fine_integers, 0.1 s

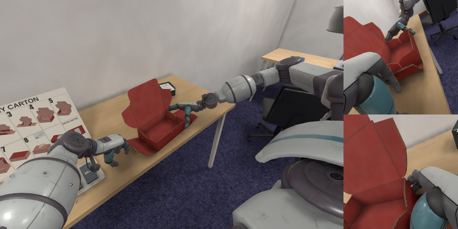R 710 -9 854, -15 87 -47, 99 16 -3, 119, tips 19 -28 143, 31 146 141, 7 146 145. L 628 364 892, 6 -13 -99, -36 92 -15, 27, tips 21 -25 153, 22 -91 155, 9 -54 93. Base. Camera 144 453 1480, 62 -48 -62, -62 -78 -1
71010,-856,85439,-14259,-16352,-8193,11900,1870,-2778,14309,3105,14600,14140,680,14618,14479,62804,36383,89197,-5680,30471,-2217,2677,2096,-2534,15286,2177,-9102,15468,855,-5401,9269,0,0,0

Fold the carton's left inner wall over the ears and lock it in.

71001,-823,85366,-14267,-16316,-8137,11900,1903,-2471,14424,3001,14504,14137,644,14213,14628,62807,36186,89124,-5605,30461,-2270,2703,2109,-2518,15287,2157,-9062,15466,850,-5404,9282,2,7,-1
